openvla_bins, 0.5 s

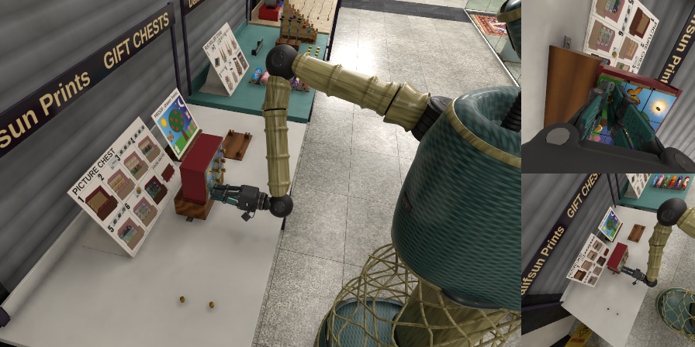R -154 66 1241, -97 -19 14, 5 -75 -66, 9. Base. Camera 987, 5 -75 -66

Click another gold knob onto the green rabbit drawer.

130 129 128 128 128 128 60 128 128 128
